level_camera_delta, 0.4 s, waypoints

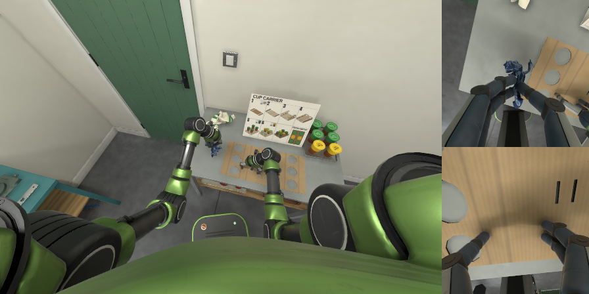R 189 887 347, 3 100 1, 97 -3 -25, 86, tips 0 -53 145, 12 50 147, -12 51 147. L -43 732 439, 0 99 14, 100 0 2, 0, tips 0 11 147, 12 -7 148, -12 -6 148. Base. Head -6 60. Camera 1684, 0 87 50, 100 0 0

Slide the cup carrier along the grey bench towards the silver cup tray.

R526507481499498500485t500506501i500499500m500502501 L494502517500510500500t500486494i500511495m500511495 B500500500 E499500
